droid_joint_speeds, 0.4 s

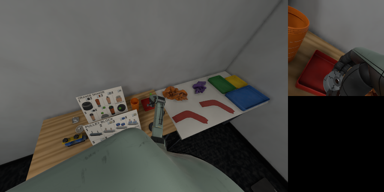R joints -51 19 75 15 -59 -24, 424 523 94, 0 1 -100, 31 95 1, 42, tips 20 26 148, 31 87 150, 8 88 150, -13 52 68. Torso joints 841. Base. Head 61 52. Camera 67 66 965, 30 54 -79, 87 -49 0

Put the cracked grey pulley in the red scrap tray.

[-0.10, 0.36, -0.64, 0.25, 0.18, -0.45, 0.76, 0.000, 0.000, 0.000, 0.000, 0.000, 0.000, 0.000, 0.000, 0.000, 0.000, 0.000, 0.000, 0.000, 0.000, 0.000, 0.000, 0.00, 0.00]
